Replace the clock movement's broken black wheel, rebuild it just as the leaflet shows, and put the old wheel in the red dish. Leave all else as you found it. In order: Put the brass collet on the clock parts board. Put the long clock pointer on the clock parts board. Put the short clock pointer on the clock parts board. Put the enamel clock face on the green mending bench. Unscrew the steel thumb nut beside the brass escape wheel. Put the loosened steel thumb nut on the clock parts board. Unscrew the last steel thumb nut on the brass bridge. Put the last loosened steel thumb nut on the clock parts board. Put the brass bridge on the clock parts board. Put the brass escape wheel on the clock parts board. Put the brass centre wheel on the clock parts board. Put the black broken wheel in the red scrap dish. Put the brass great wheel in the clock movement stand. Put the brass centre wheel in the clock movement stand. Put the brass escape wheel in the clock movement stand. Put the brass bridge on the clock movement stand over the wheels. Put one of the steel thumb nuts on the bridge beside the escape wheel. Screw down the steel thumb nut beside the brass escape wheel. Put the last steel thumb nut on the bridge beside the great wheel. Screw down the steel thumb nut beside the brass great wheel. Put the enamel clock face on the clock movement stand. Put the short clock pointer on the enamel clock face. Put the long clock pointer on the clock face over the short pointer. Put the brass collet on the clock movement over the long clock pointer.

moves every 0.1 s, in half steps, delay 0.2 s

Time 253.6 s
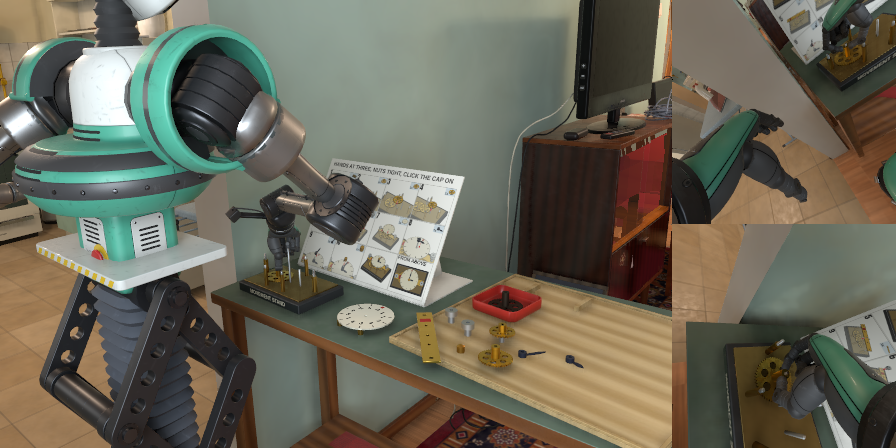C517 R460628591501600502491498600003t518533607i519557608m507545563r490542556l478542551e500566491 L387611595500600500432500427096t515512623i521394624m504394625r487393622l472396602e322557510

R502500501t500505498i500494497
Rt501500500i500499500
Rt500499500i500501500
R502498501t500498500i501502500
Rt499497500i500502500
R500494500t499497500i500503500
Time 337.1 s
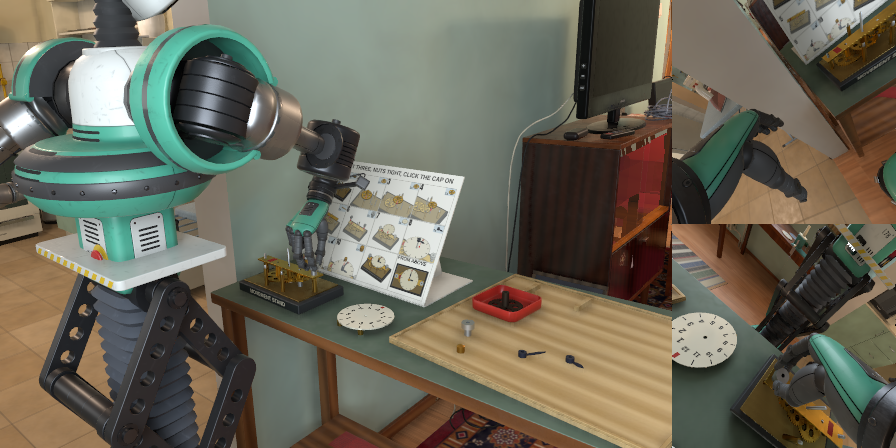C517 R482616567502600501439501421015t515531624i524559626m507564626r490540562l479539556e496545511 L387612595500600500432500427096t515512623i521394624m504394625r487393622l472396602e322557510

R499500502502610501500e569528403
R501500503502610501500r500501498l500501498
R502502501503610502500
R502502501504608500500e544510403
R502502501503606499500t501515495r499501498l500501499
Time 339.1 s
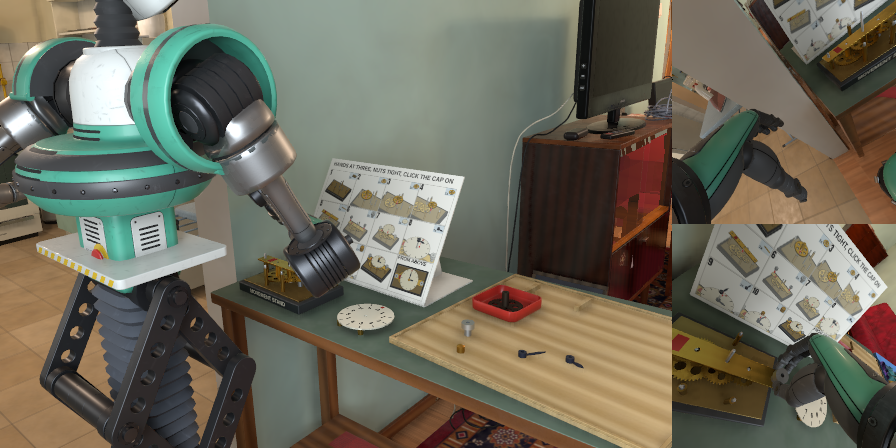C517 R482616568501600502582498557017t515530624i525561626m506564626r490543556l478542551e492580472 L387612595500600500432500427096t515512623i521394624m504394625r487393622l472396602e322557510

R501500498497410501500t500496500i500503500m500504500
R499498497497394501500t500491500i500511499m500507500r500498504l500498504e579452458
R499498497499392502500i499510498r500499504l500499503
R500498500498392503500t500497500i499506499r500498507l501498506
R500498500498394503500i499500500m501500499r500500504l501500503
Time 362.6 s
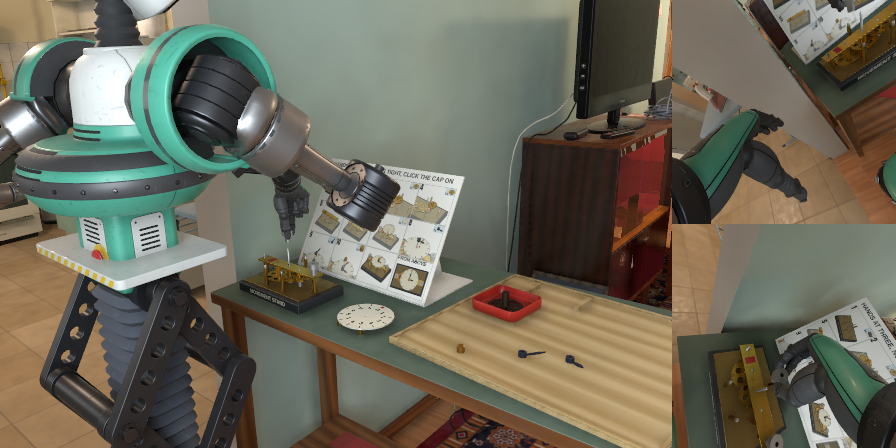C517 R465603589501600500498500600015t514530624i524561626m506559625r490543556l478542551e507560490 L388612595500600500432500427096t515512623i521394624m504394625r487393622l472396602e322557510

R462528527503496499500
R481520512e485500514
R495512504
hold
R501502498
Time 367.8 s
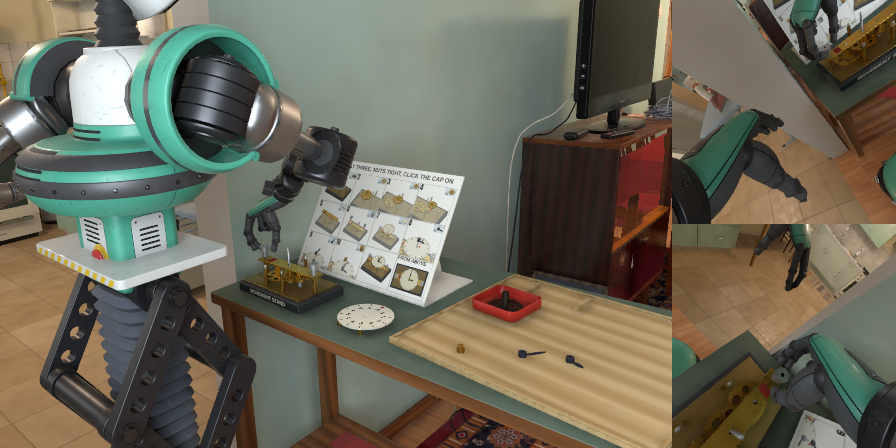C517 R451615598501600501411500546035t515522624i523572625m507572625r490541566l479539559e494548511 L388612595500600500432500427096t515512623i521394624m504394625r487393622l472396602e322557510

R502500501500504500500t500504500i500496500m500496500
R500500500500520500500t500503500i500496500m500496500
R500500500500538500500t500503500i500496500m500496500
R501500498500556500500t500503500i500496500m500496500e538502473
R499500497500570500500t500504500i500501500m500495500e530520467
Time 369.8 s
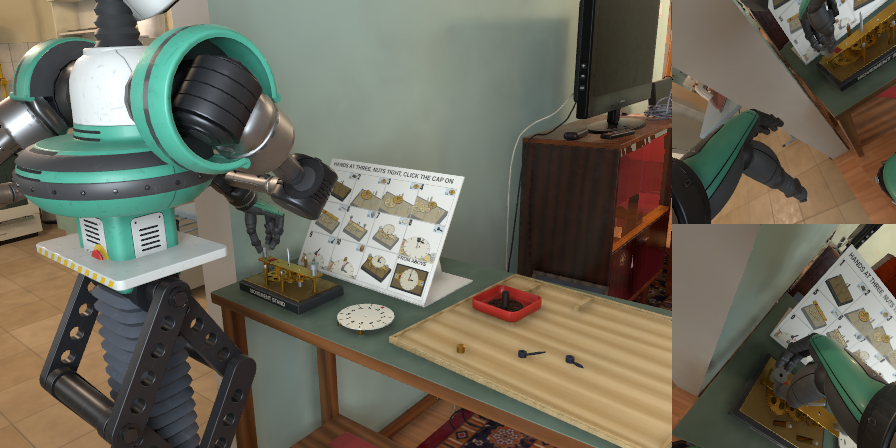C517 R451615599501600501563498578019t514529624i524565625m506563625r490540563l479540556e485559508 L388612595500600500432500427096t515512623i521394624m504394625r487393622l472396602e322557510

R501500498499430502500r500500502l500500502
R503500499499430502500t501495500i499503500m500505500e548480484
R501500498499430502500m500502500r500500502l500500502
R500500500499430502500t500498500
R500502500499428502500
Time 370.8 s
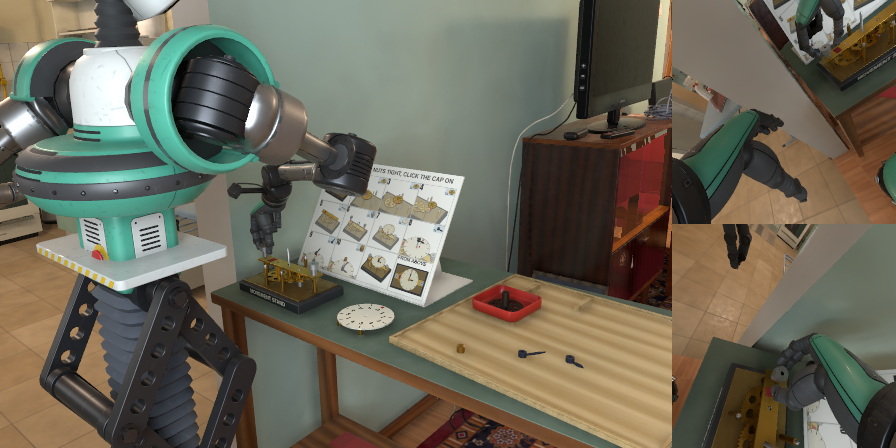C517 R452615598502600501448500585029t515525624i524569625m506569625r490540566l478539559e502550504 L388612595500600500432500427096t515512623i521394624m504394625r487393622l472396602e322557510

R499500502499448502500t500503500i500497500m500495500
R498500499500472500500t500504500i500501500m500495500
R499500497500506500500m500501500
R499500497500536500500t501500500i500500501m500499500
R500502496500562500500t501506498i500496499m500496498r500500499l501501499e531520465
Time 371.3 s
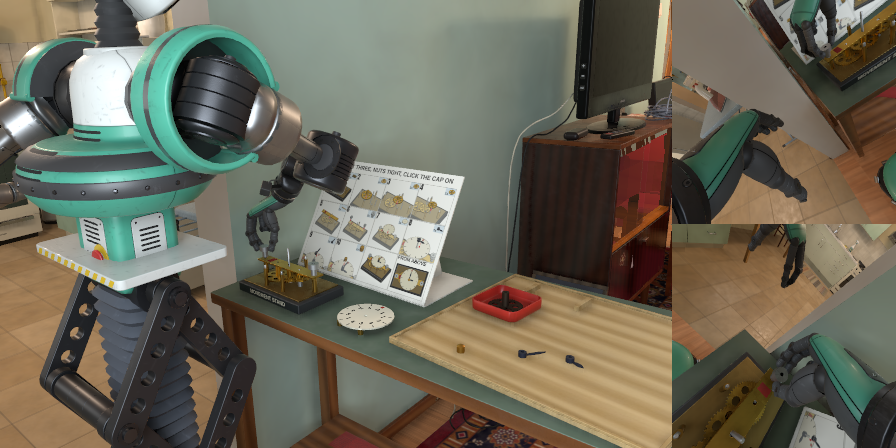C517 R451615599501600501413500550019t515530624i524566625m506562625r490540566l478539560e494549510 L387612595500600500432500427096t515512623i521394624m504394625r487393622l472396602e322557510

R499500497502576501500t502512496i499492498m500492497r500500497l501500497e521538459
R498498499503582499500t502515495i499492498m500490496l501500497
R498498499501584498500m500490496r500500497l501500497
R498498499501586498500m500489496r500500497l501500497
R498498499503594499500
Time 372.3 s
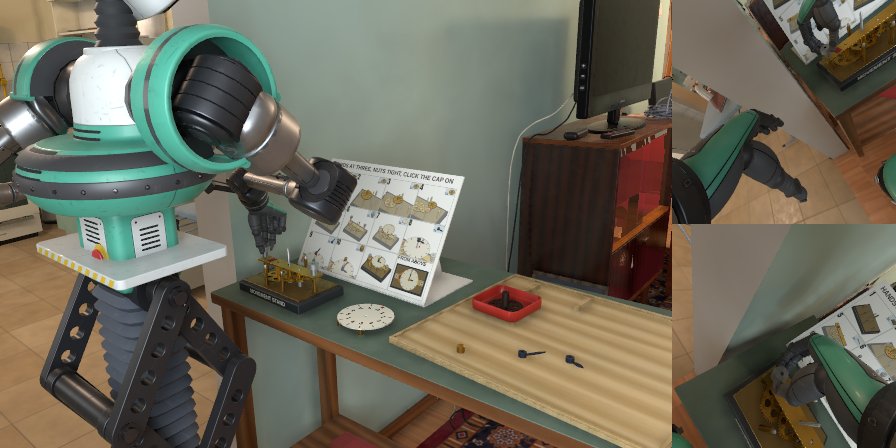C517 R451615598500600500537500593016t515532624i524565625m507562625r490540559l479539554e491560504 L388611595500600500432500427096t515512623i521394624m504394625r487393622l472396602e322557510

R502496501501520498500t500512497i499495499m500493497r499501499l500501499
Rt500510497i499496499r499501499
Ri500497499m500494498
Rm500494497r500501499l500501499
Rt500506498i500498499m500496498
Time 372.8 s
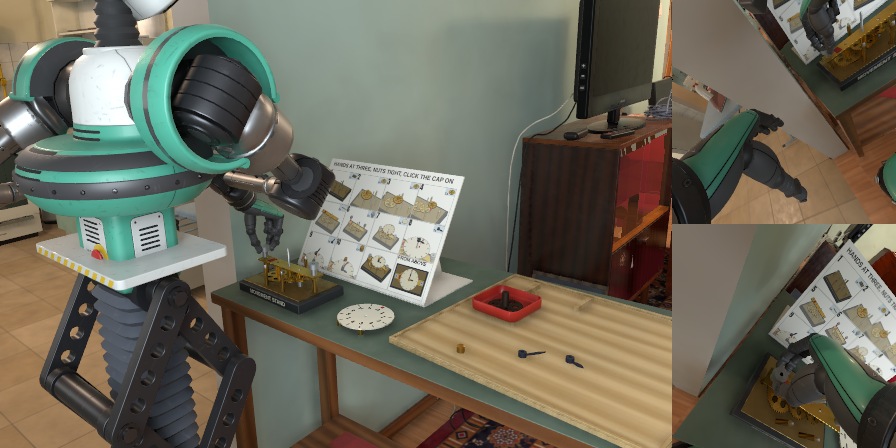C517 R451615598501600501567499574017t515531624i523564625m506562625r490542557l479541551e483559508 L387612595500600500432500427096t515512623i521394624m504394625r487393622l472396602e322557510

R500498500500498500500t500501500i499500500m500499500r500499500l500500501
R500498500500492500500t500499500i499501500m500501500r500499501l500499501
R500498500500482500500t500499500i500502500m500502500
R498500499498466499500t500499500i500503500m500503500
R498500499497448501500t500498500i500503500m500503500
R501500498499436502500t500494500i500506500m500509500r500500502l501500502e555486480
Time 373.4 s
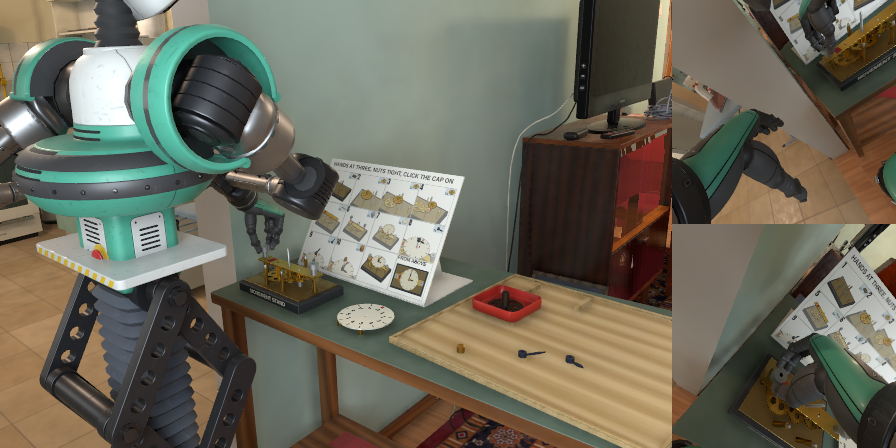C517 R451615599501600501559498580021t516529624i523566625m507563625r490541557l478541552e485559508 L388612595500600500432500427096t515512623i521394624m504394625r487393622l472396602e322557510

R503500499499430502500i500504500m500509499r500499504
R503500499499430502500t500496500m500505499l501499505
R503500499499430502500t500498500m500501500r500501504l500499503
R503500499499430502500r500501504l500500503
R502500501499430502500l500500502e525468505
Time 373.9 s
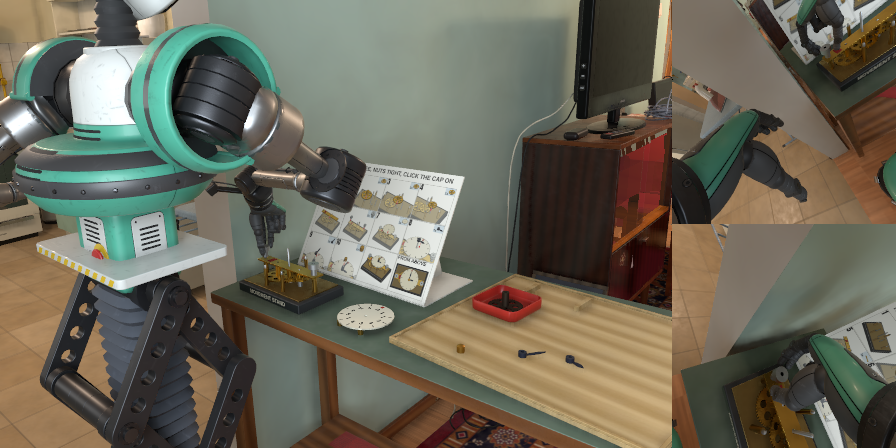C517 R451615598501600500502499600034t515523624i523571625m507573625r490540561l479540556e497556503 L388612595500600500432500427096t515512623i521394624m504394625r487393622l472396602e322557510

R502500501499430502500t500505500i500496500m500496500r500499503l500499503
R502500501499430502500t500504500m500495500
R502498501499430502500t500504500i500496500m500495500
R501498503499430502500t500504500i500496500m500495500
R499500502499436502500i500496500m500495500
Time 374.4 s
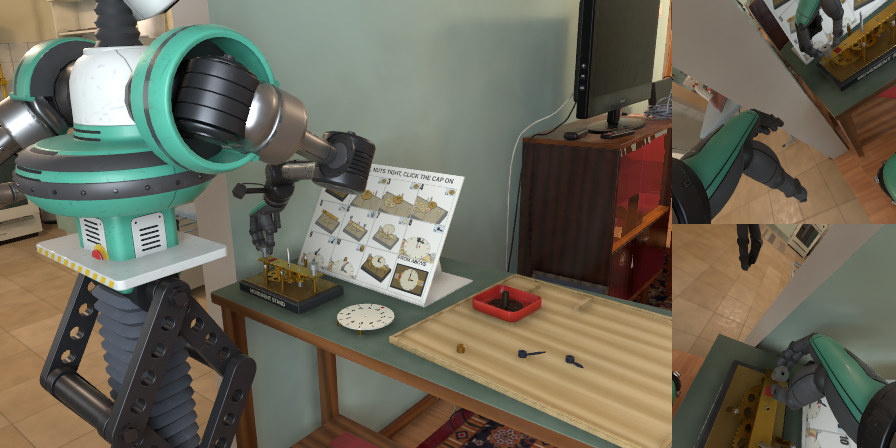C517 R452615598502600501440500580027t515526624i523568625m507568625r490540566l478539559e502549505 L388612595500600500432500427096t515512623i521394624m504394625r487393622l472396602e322557510

R497500501499452502500t499503500i500501500m500495500
Rt499504500m500495500
R501500498500512500500m500501500
R500500496500542500500t500502499i500498500m500498499
R500500496501566498500t501508498i500495499m500495498r500500498l501501498e532528460
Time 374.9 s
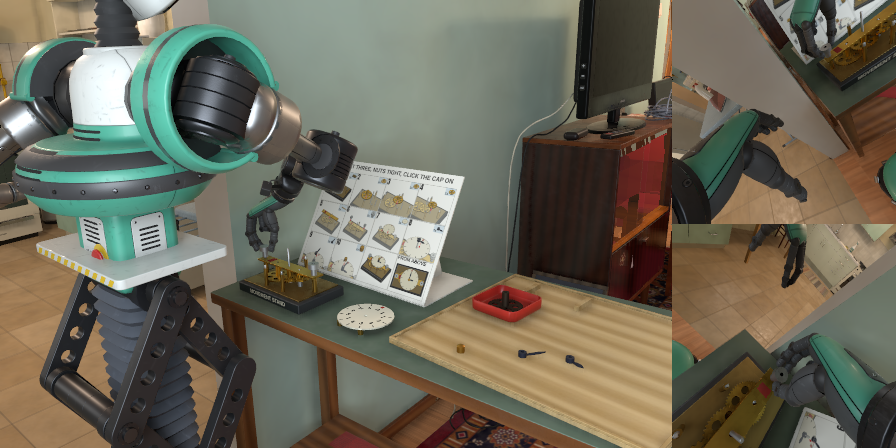C517 R451615599501600501414500552020t515530625i523568625m507562626r490540566l478539560e494549510 L387612595500600500432500427096t515512623i521394624m504394625r487393622l472396602e322557510

R499500497503578499500t502513496i499492498m499491496r500500497e517544457
R499500497503584499500t503515496i499492498m499489496r500500497l501501497
R499498497501586498500t503514495r500500497
R498498499501590498500m500489496r500500497l500500498
R497500501503596499500t502513496i499492498r500500497l500500498
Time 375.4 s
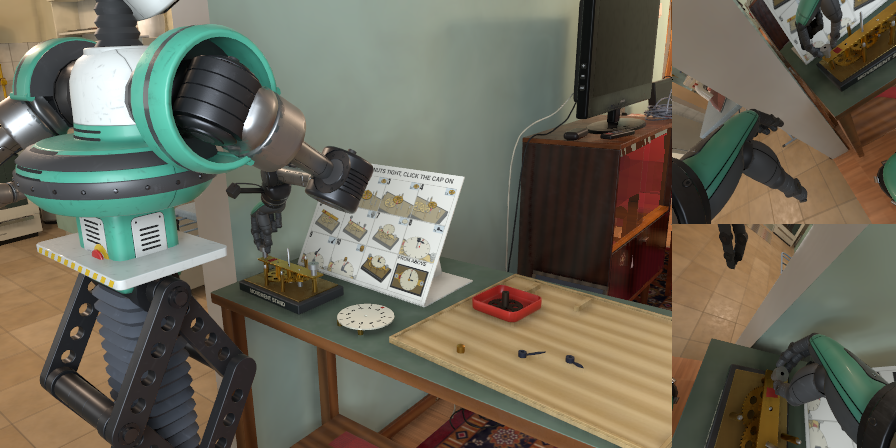C517 R451615598501600500464500593016t515533624i523565625m506563625r490540563l479540557e499556502 L388612595500600500432500427096t515512623i521394624m504394625r487393622l472396602e322557510

R497498501503600499500r500500497l500500498e453514522
R497498501503600499500e450488543
R497498501501584498500i499493498r500501497l500501498
R497498501501562498500t502513496i499494499m499492497r500500498l500500498
R497498501499534497500t501506498i500498499m500496498r500500499l500500499
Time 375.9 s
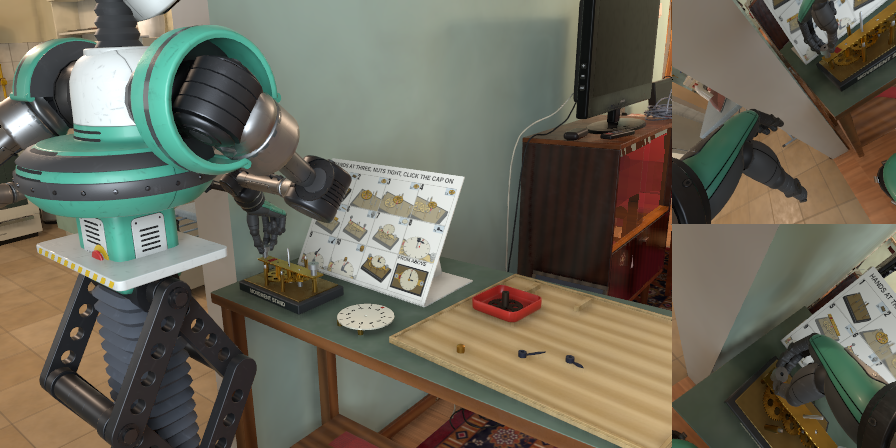C517 R451615598500600501549499587016t515532624i523564625m507562625r490540559l479540554e490560505 L388611595500600500432500427096t515512623i521394624m504394625r487393622l472396602e322557510

R498498499499510497500t501500500i500501500m500501500r500500502l500500501
R500498500500492500500t500499500i500501500r500500502l500500502
R500498500500480500500t500498500i500502500m500501500
R500498500500462500500t500498500i500502500m500502500e535492490
R502500501498442499500t500497500i500504500m500504500
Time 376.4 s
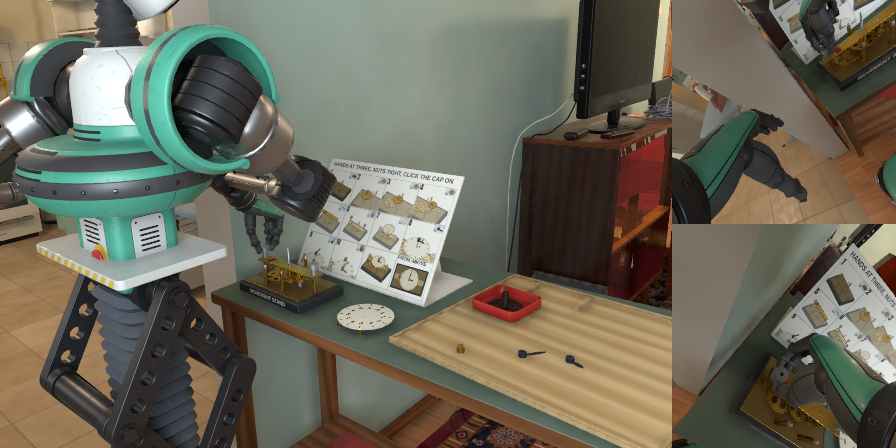C517 R451615598500600501563499578019t515530624i524566625m506563626r490540559l478540554e483560508 L388612595500600500432500427096t515512623i521394624m504394625r487393622l472396602e322557510

R503500499498432499500t500494500i500506500m500509499r500500502l501499502
R503500499499430502500t501494500i500504500r500500504l501498503
R503500499499430502500m500504500r500500504e547478485
R503498499499430502500r499501503l500500502
R503500499499430502500t500499500r500500502l500500502
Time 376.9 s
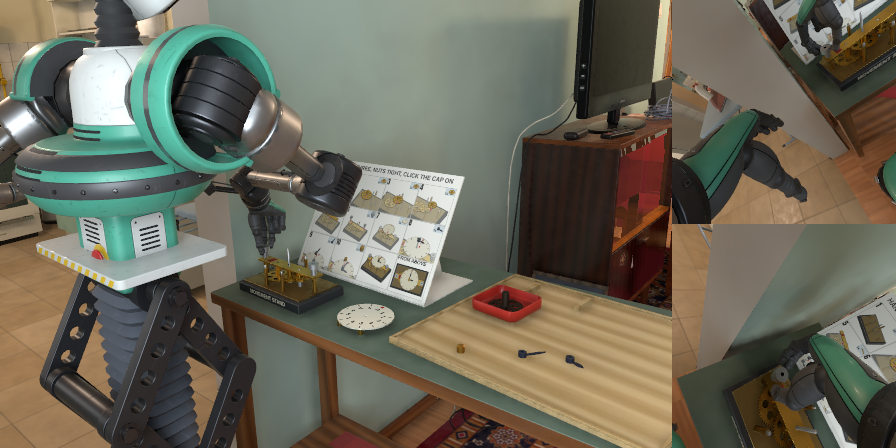C517 R451615598501600501511499599033t515523624i524572625m506573625r491540562l479539557e495558503 L388612595500600500432500427096t515512623i521394624m504394625r487393622l472396602e322557510

R503500499499430502500t500501500m500499500r500500502l500500502
R502500501499430502500t500504500i500496500m500495500
R503500502499430502500m500495500
R502498504499430502500i500496500m500495500
R501498503499430502500t500503500i500496500m500495500
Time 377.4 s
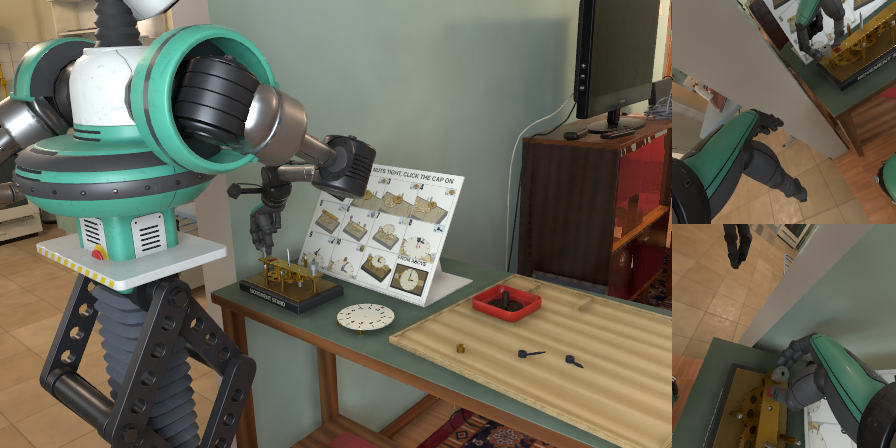C517 R451615598501600501448500585030t515525624i524570625m506570625r490540566l479539559e502551504 L388612595500600500432500427096t515512623i521394624m504394625r487393622l472396602e322557510

R497500501499440502500i500496500m500495500
R498500499500456500500t500503500i500495500m500495500
R501498498500476500500t500503500i500501500m500499500
R501500498500490500500t500503501m500501500
R501500498t499503501
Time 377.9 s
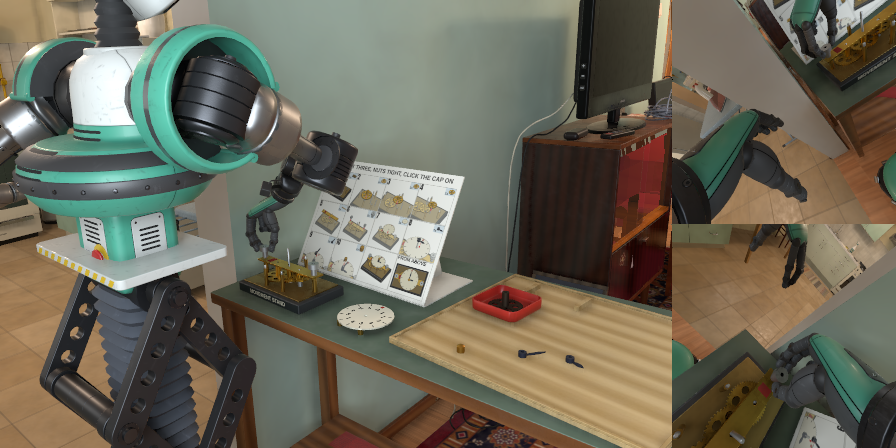C517 R451615599501600501412500548020t515529624i524565626m506563626r490540566l479539559e494550510 L387612595500600500432500427096t515512623i521394624m504394625r487393622l472396602e322557510

Rt499500500i500498500m500498499
R501500498500502500500t500505498i500495499m500495498r500500499l500501499
R500500500500514500500t501508497i499494499m500493498r500500497l501500497
R501500498500532500500t501509497m500493498l501500497
R502500497500554500500t501510497i499495499r500500497l501501497
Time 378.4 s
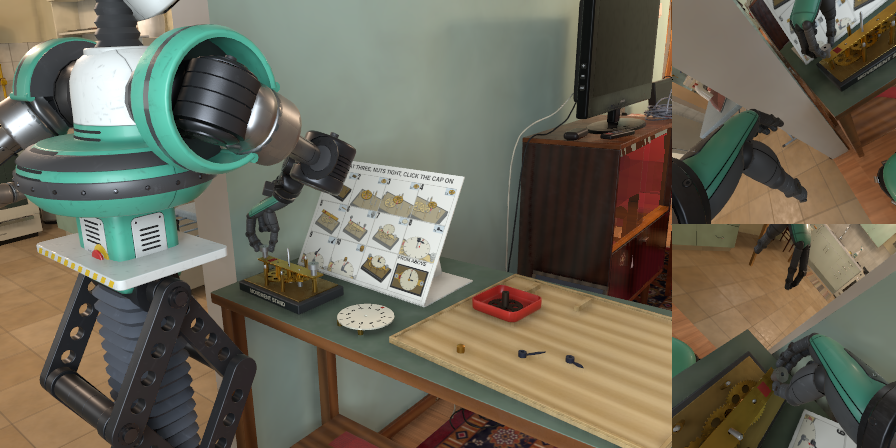C517 R451615599501600501412500548018t515531624i524565625m506564625r490540565l479539559e493550510 L388612595500600500432500427096t515512623i521394624m504394625r487393622l472396602e322557510

R500500496500570500500t502511497r500500497l501500497e538510466
R499500497501580498500t502512496i499494498m499492497l500500498e520528465
R499500497501584498500t503513496i499493498m499490496r500500497l500500498
R499498497503584499500t503514496i499492498l500501498
R498498499503590499500r500501497
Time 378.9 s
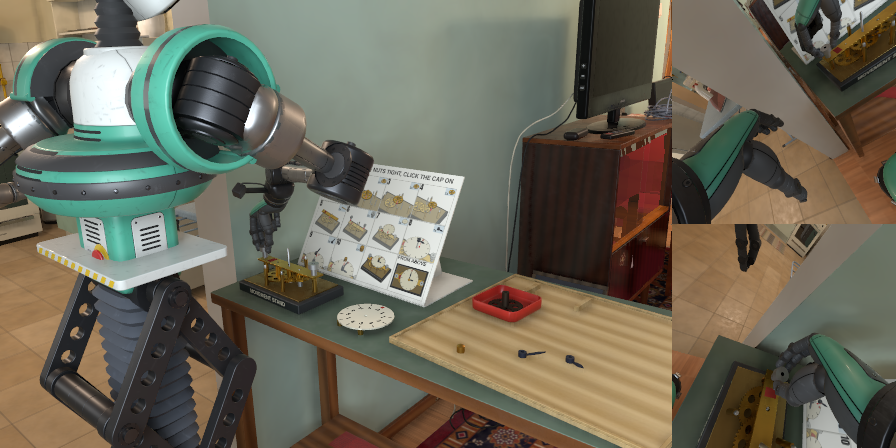C517 R451615598501600500453500588016t515532624i524564625m506563626r491540560l479539554e500553503 L388612595500600500432500427096t515512623i521394624m504394625r487393622l472396602e322557510

R498500499501596498500l500501498e460524510
R498500499501600498500e453504531
R499498502501598498500t501513495r499501499l500501499
R499498502501580498500
R497498501501556498500t501511496i499494498m500494497e450500522
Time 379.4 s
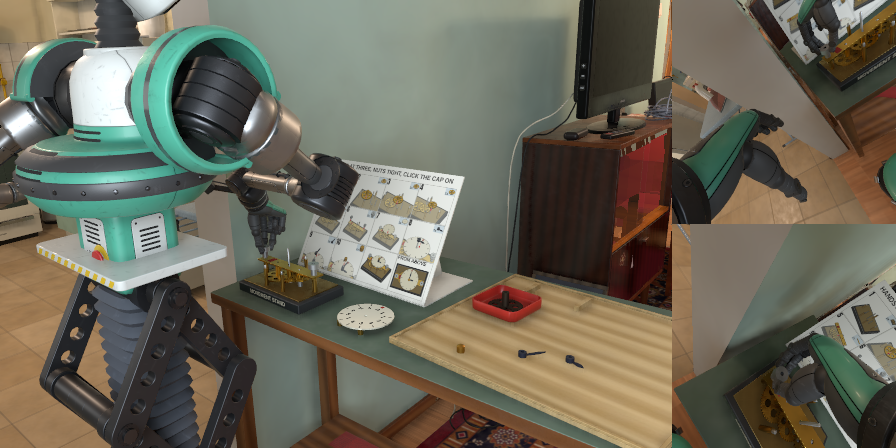C517 R451615598500600501537499593016t516532624i524564625m506562625r491541557l479541551e493559504 L388612595500600500432500427096t515512623i521394624m504394625r487393622l472396602e322557510

R498498499501528498500t501505499i499498499m500498499
R500498500499506497500t501500500i500501500m500501500r501499500
R500498500498490499500t501499500i500502500m500501500
R500498500500476500500t501499500i500502500m500502500
R500500500500458500500t500498500i500503500m500502500
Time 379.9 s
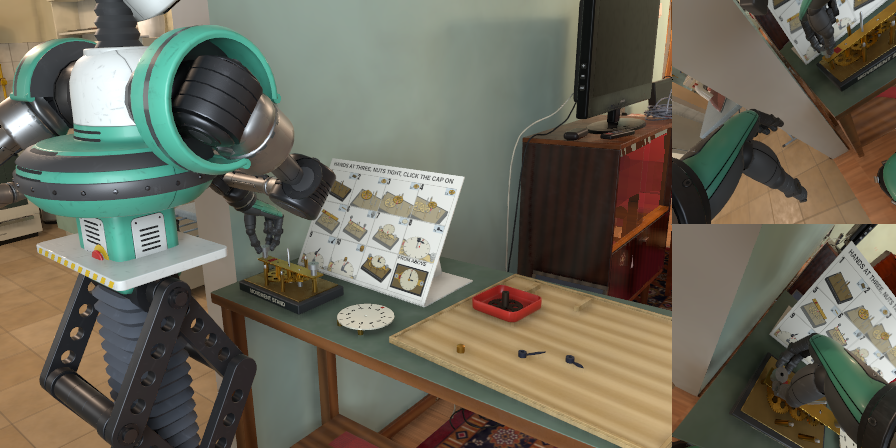C517 R451615598501600501565499576018t516530624i524565625m506563625r490541557l479541551e483560508 L388612595500600500432500427096t515512623i521394624m504394625r487393622l472396602e322557510

R501500498498440499500t500495500i500505500m500506500r500500501l500499501
R503498499497432501500t499493500i500505500m500509499r500499502l500500503e555484480
R503498499499430502500r499501505l500499503
R503498499499430502500m501503500r499500504l500499506
R503500499499430502500
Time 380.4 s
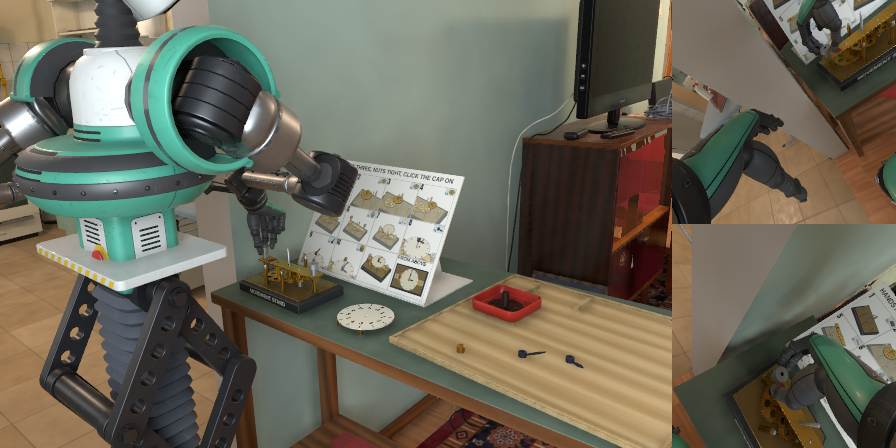C517 R451615598501600500522499598032t516524624i524571625m505571625r491540558l478541553e493558504 L388612595500600500432500427096t515512623i521394624m504394625r487393622l472396602e322557510

R502500501499430502500r500500502l501499504e530468501
R502500501499430502500t500501500i500498500m500499500r500500504
R502500501499430502500t500504500i500495500m500495500
R503500502499430502500l500500501
R502498501499430502500i500495500m500495500
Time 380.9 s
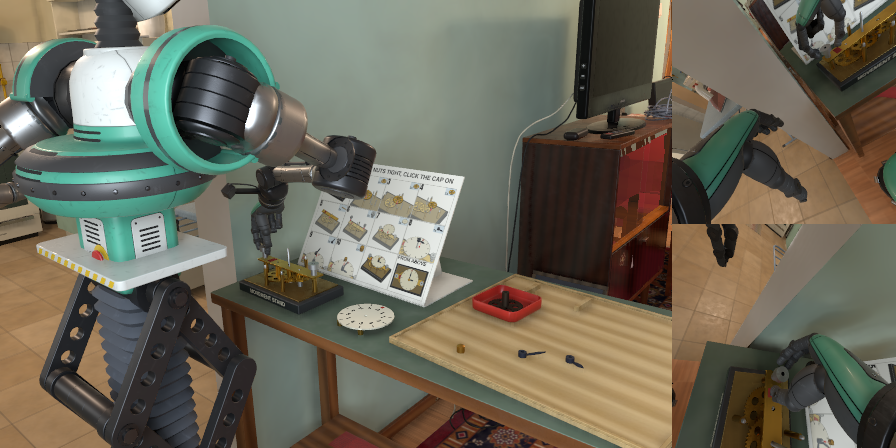C517 R451615598502600501457500590033t515523624i524570625m506572625r490540564l479539559e502551504 L388612595500600500432500427096t515512623i521394624m504394625r487393622l472396602e322557510

R500498500499430502500t500503500i500495500m500495500
R500500500499442502500i499500500m500495500
R500500500499462502500t500503501m499500500
R499500497500496500500t500503501m500501500
R499500497500528500500t499504500
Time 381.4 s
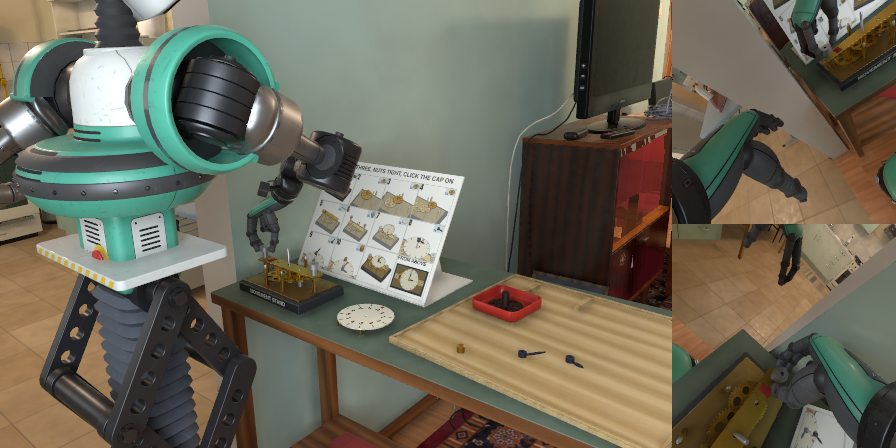C517 R452615599501600501415500552022t516528624i524566626m506564625r490541566l479539560e495550509 L387612595500600500432500427096t515512623i521394624m504394625r487393622l472396602e322557510

R501500498501554498500t499506500
R501498498501572498500t500506500e532512468
R498498499502578501500t501502499i500498499m500498499
R498500499502580501500t502507497i500494498m500495498r500500499l500500498e506524478
R496500500503580499500t503513495i499491498m500492497r500500497l501500497
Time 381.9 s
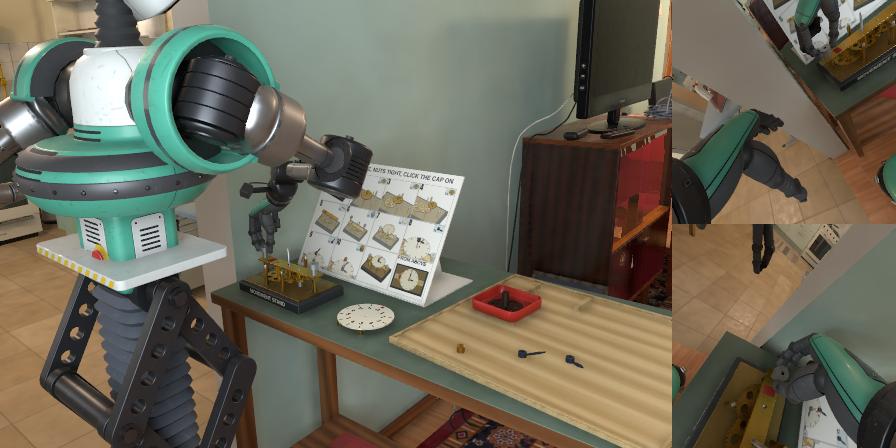C517 R452615598501600500442501581019t514533625i523568626m506566626r490541566l479539560e500551505 L388611595500600500432500427096t515512623i521394624m504394625r487393622l472396602e322557510

R496498500503588499500t503516494i499491498m500492497
R497498501503594499500r500500497l501501497
R496498502501598498500r500500497e445518524
R496498502501598498500t504516495m499494498l500500498e439500539
R496498502501580498500r500500497l500500498
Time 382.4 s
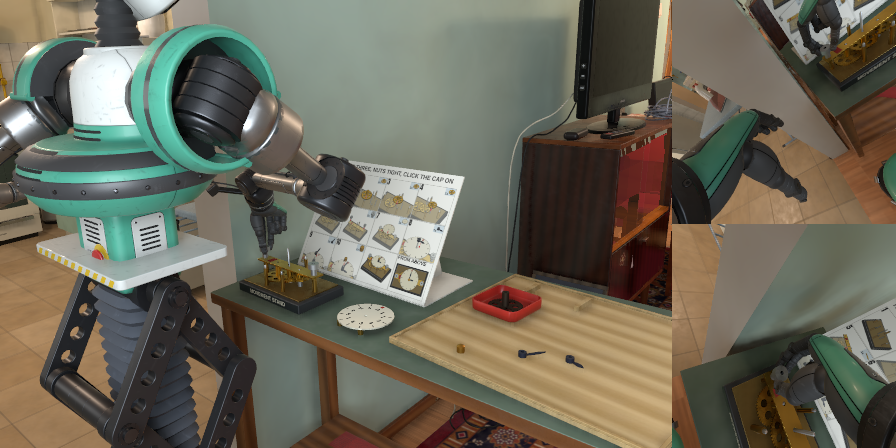C517 R451616598500600501519499598016t514533624i524565625m507564624r490540562l479540556e496559502 L388611595500600500432500427096t515512623i521394624m504394625r487393622l472396602e322557510

R498498503501556498500
R499498502499530497500r500501497l500501498
R499498502498512499500
hold
Rm500495498r500501498l500501498
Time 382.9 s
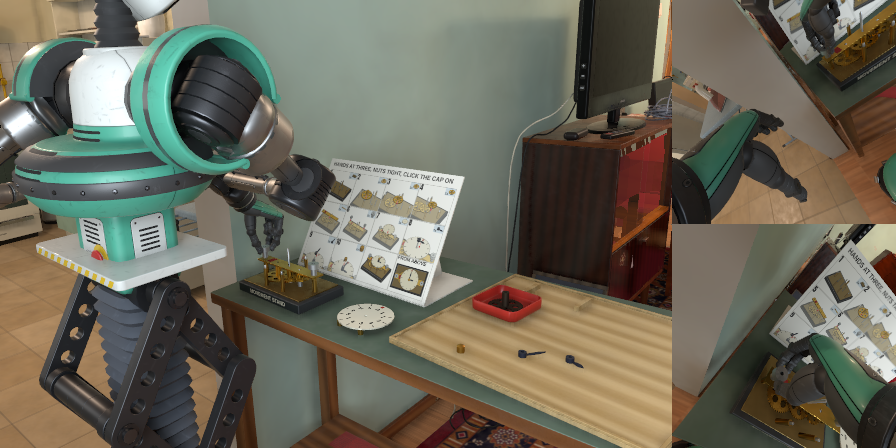C517 R451616598501600501567499574016t514533624i524564625m506563624r490541558l479540553e483560508 L387611595500600500432500427096t515512623i521394624m504394625r487393622l472396602e322557510

Rt504514496i499495499m500496499r500501499l500501499
R499498502500498500500t502505499i500498500m500499500
R499498502500494500500t500499500i500501500m500501500r500499501l500499501
R499498502498486499500t500499500
R499498502498476499500t500499500i500502500m500502500
R500500500500458500500t500498500i500503500m500502500e539490488
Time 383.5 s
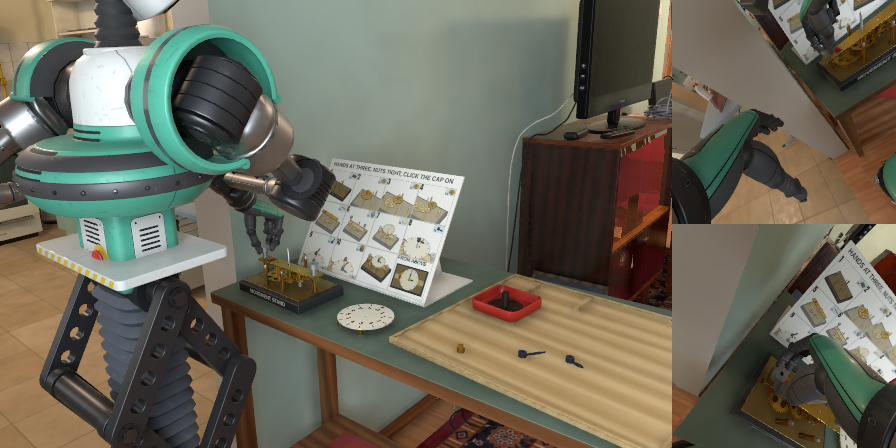C517 R451615598500600501565499576019t513531624i524566625m506564625r490541557l478541552e483560508 L388612595500600500432500427096t515512623i521394624m504394625r487393622l472396602e322557510

R503500499500440500500t501494500i500505500m500505500r500500501l501500501
R505498498498432499500t501492500i500505500m500507500r500500504l501498502
R504500498497430501500i500503500m500505500r500499504l501499505
R503500499499428502500t501497500r500500506
R502500501499428502500l500500503e540472495
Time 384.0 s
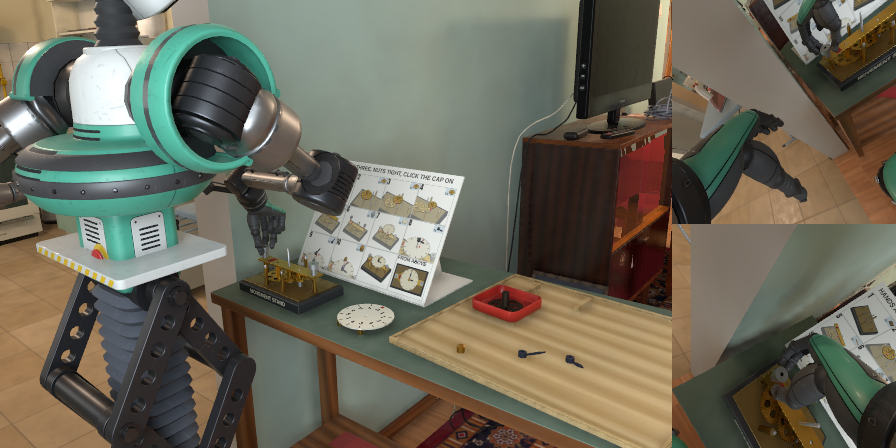C517 R451615598502600501522499597032t514524624i524571625m506571625r491541560l479539554e493557504 L388612595500600500432500427096t515512623i521394624m504394625r487393622l472396602e322557510

R502500501499430502500l500500502
R503500499497430501500t500503500i500498500m500499500r499500502l500500502
R503498499499430502500t500505500i500496500m500496500
R503498502499430502500t500505500i500496500l500500501
R501500503499428502500t500504500i500495500m500496500
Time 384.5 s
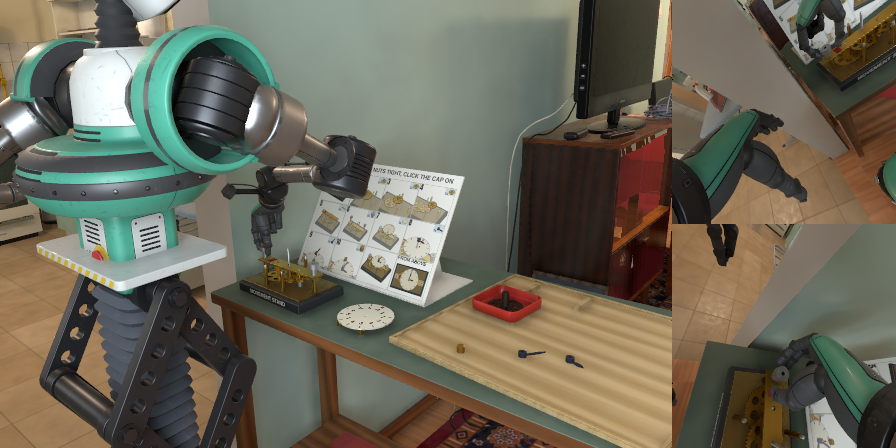C517 R451615598502600500457500591032t515524624i524571625m506571625r490540565l479539559e502551504 L388612595500600500432500427096t515512623i521394624m504394625r487393622l472396602e322557510

R499498502499430502500t500504500i500495500m500496500
R500498500499444502500t500504500i500495500m500496500
R500500500499462502500t500504500i500501500m500496500
R501500498500496500500t500504500i500501500m500496500
R501500498500528500500t500501499i499497499m501500500
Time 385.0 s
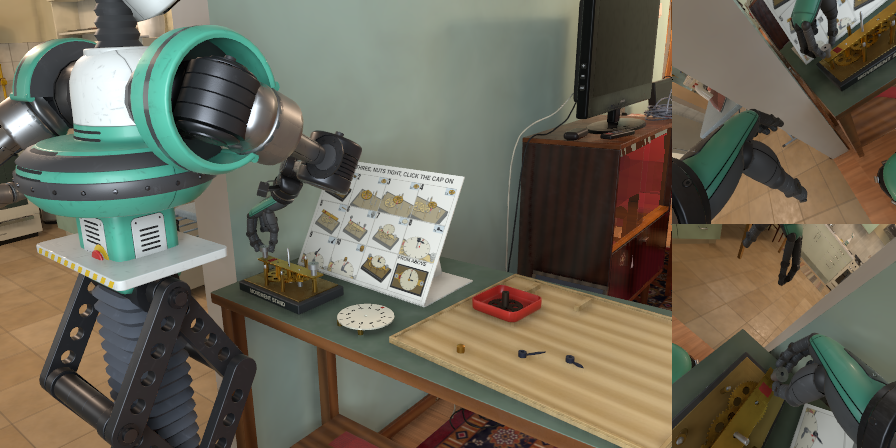C517 R451615599501600501415500552020t515530624i524565626m506565625r490540566l478539559e496550509 L387612595500600500432500427096t515512623i521394624m504394625r487393622l472396602e322557510

R499500497500556500500t501507498i499494499m500498499r500500499l500500499e531516469
R499500497501574498500t502510497i499493499m500495498r500500497l501500497e524536458
R499500497503582499500t502511497m500494498
R498500499503584499500t503512496i499492498m500493497r500500497l501501497e501530473
R498498499503584499500t503513496i499491497m500492497r500500497
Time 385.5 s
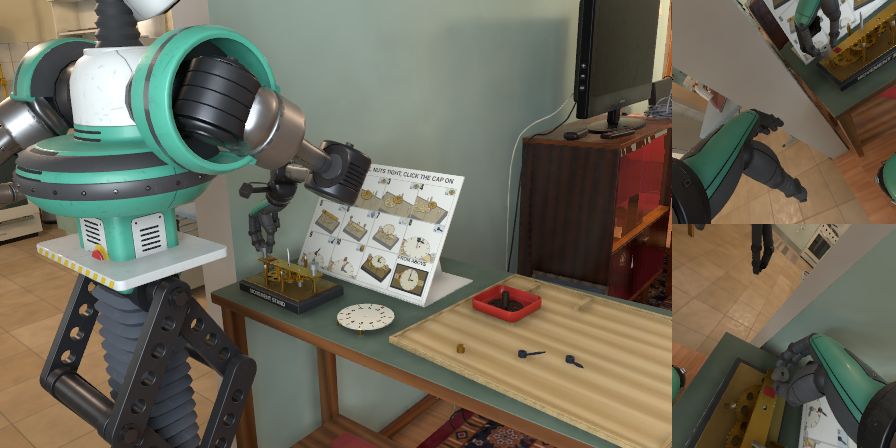C517 R451615598501600500443500582017t514532624i524565626m506564625r490540564l479539558e499553504 L388612595500600500432500427096t515512623i521394624m504394625r487393622l472396602e322557510

R498500499503590499500t503515495l500500498
R497500501501596498500r500500497l500500498e453526510
R497498501501600498500m499492497l500501498e454496536
R497498501501596498500r500501497l500501498e449484545
R499498502501576498500
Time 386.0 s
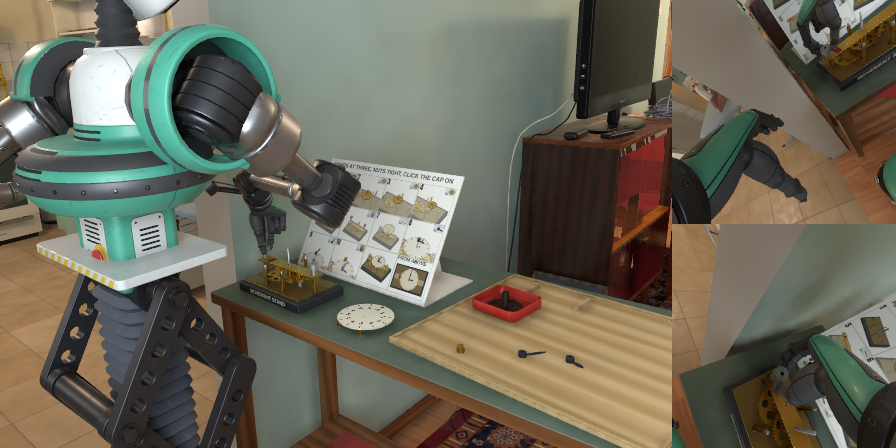C517 R451616598500600500523500597016t514533624i524564625m507564625r490540560l479540554e494561501 L388612595500600500432500427096t515512623i521394624m504394625r487393622l472396602e322557510

R499498502501550498500t503510497i499494498m500495498l500500499
R500498500501524498500t501503499i500498499m500499499r500499501l500500501
R500498500501504498500t500500499i500501500m500501500
R500498500499486497500t500499500i500502500m500502500
R500498500498472499500t500499500i500502500m500502500
